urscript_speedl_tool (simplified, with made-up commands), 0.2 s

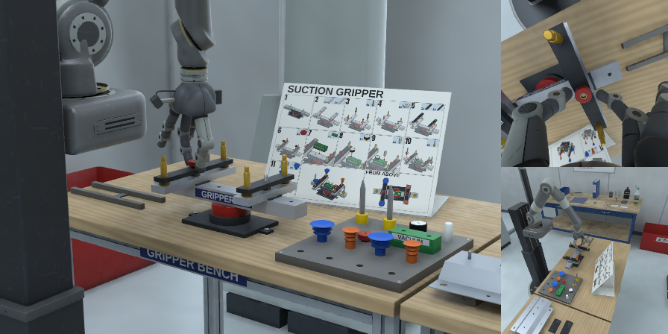R -128 421 1822, -2 100 3, -45 -3 89, 43, tips 0 -34 176, 30 124 157, 0 32 178, -30 124 157. Base. Camera 555, 0 24 97, 100 1 0

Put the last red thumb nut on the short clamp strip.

speedl(in_tool([0.000, -0.003, -0.030, 0.00, 0.00, 0.00]), a=5)
rq_move(184)
set_thumb([0.000, 0.000, 0.000])
set_index([0.000, 0.000, 0.000])
set_middle([0.000, 0.000, 0.000])
set_ring([0.000, 0.000, 0.000])
set_base([0.000, 0.000, 0.00])
